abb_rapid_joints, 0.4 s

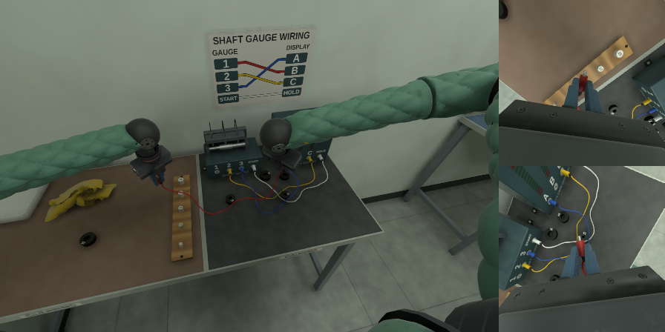R joints 97 52 -114 129 -118 89 -47, 632 -259 212, 26 -33 -91, -79 -61 0, 12. L joints 73 46 -84 115 68 -91 106, 702 174 180, 11 9 -99, 60 -80 0, 13. Torso joints 829. Base. Camera 145 -18 742, 69 -16 -70, -22 -98 0
T_ROB_R: MoveAbsJ [96.9,51.8,-113.9,129.2,-118.0,89.5,-46.7], vmax, fine, tool0;
T_ROB_R: g_MoveTo 12.1;
T_ROB_L: MoveAbsJ [72.6,46.3,-84.5,115.5,67.9,-90.8,105.6], vmax, fine, tool0;
T_ROB_L: g_MoveTo 12.6;
Set_torso [829.2];
Set_base [0.0,0.0,0.0];

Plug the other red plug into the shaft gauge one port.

T_ROB_R: MoveAbsJ [98.4,58.9,-115.9,130.1,-122.9,82.4,-64.9], vmax, fine, tool0;
T_ROB_R: g_MoveTo 0.0;
T_ROB_L: MoveAbsJ [73.2,42.4,-84.6,116.9,67.9,-91.8,100.5], vmax, fine, tool0;
T_ROB_L: g_MoveTo 0.0;
Set_base [0.1,0.0,0.0];
